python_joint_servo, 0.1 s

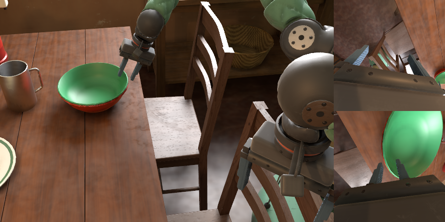R joints 38 131 -58 132 82 -48 -21, 395 -730 96, 30 -29 -91, 60 -68 42, 36. L joints 103 15 -71 78 -82 114 -113, 802 -61 370, 0 0 -100, 0 -100 0, 110. Torso joints 455. Camera 1177 -11 833, -62 -43 -65, -58 81 1
right.servo_j([0.670, 2.288, -1.019, 2.297, 1.424, -0.831, -0.364])
right.gripper.move(0.036)
left.servo_j([1.797, 0.262, -1.241, 1.369, -1.423, 1.986, -1.967])
left.gripper.move(0.110)
torso.move(0.455)

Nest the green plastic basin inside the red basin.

right.servo_j([0.678, 2.310, -1.001, 2.305, 1.459, -0.842, -0.385])
right.gripper.move(0.057)
